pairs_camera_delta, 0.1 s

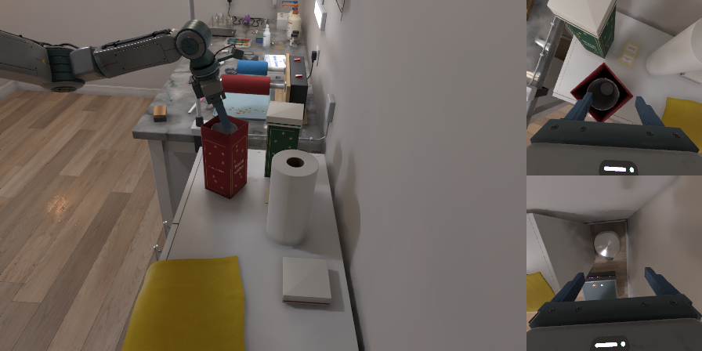R 28 379 266, -5 80 60, -5 60 -80, 110. L -105 -156 910, 25 73 64, 25 59 -77, 78. Camera 687, 5 -80 -60

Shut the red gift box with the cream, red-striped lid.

R: position x=+2 y=+1 z=+1 rotation rx=+0.1 ry=+0.0 rz=+0.0 | L: position x=+24 y=+46 z=-47 rotation rx=-0.2 ry=+1.2 rz=+3.0
